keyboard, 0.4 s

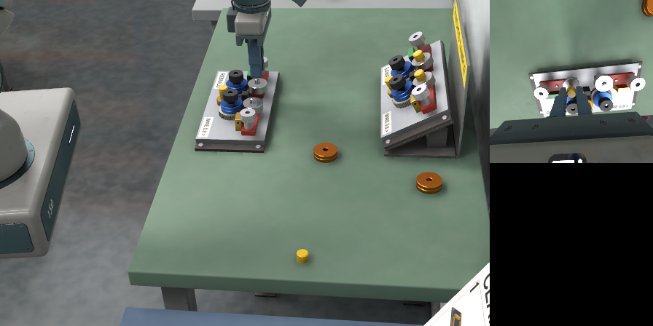R -26 716 1244, 1 100 0, -16 0 -99, 16. Base. Camera 790, -4 60 80, 100 7 0

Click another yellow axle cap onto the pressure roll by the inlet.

> a2 f2 w2 q1 x7
